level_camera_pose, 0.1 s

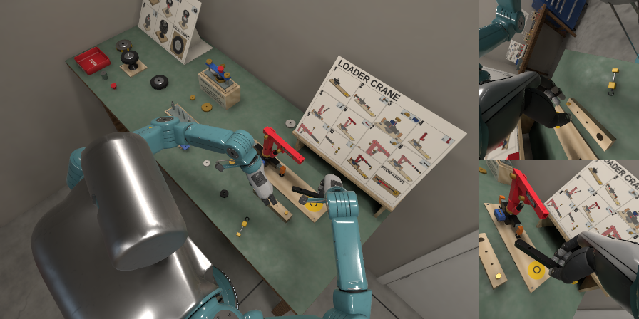R 258 866 397, -7 100 5, 38 -2 92, 8, tips 15 34 124, 24 58 126, 7 57 125. L 82 896 419, 22 96 19, -52 -6 85, 30, tips 15 -24 124, 23 -69 126, 6 -69 126. Base. Camera 1043, 0 85 52, 100 0 0
R565717349493600505538498592008t500500500i500500500m500500500 L521724355522596519448494585030t500500500i500500500m500500500 B500500500

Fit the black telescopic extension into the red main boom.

R567715351492600506553499585000t501513496i498494498m499494497 L520724355522596519448494585030
